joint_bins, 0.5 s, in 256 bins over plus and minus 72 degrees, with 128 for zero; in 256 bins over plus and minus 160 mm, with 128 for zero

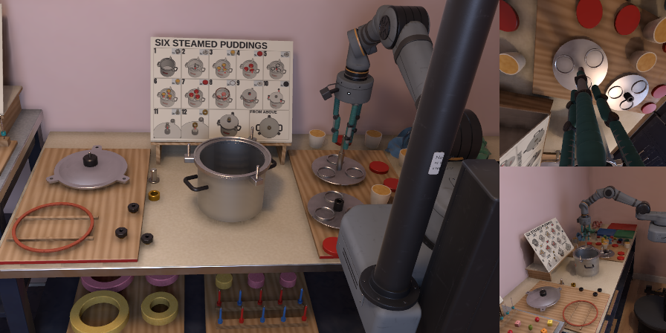R joints 5 -8 58 68 -17 64 16, 688 16 126, 0 0 -100, -50 -86 0, 36. Torso joints 805. Base. Camera -600 474 864, 83 -12 -54, -10 -99 7

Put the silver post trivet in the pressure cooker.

128 128 128 129 128 127 128 33 128 128 128 128
